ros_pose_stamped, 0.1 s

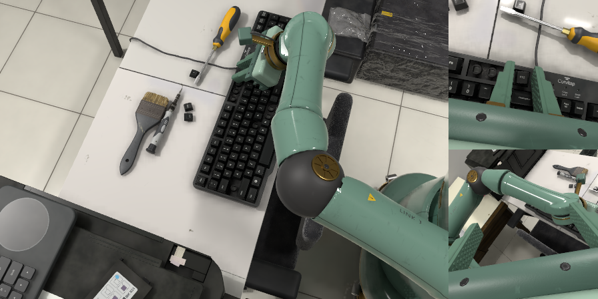R 403 -134 393, 50 69 -52, 71 -67 -21, 110. L 646 -96 35, 59 -3 -81, -3 -100 1, 22. Camera 512 395 851, 13 -35 -93, -95 -30 -2
right_pose: {position: {x: 0.4032, y: -0.1340, z: 0.3933}, orientation: {x: -0.819, y: -0.297, z: -0.406, w: 0.274}}
right_gripper: {position: 0.1100}
left_pose: {position: {x: 0.6458, y: -0.0963, z: 0.0355}, orientation: {x: 0.951, y: -0.011, z: 0.310, w: 0.011}}
left_gripper: {position: 0.0224}

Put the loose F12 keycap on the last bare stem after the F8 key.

right_pose: {position: {x: 0.4032, y: -0.1341, z: 0.3933}, orientation: {x: -0.819, y: -0.297, z: -0.407, w: 0.274}}
left_pose: {position: {x: 0.6461, y: -0.0965, z: 0.0360}, orientation: {x: 0.951, y: -0.011, z: 0.309, w: 0.011}}
left_gripper: {position: 0.0311}
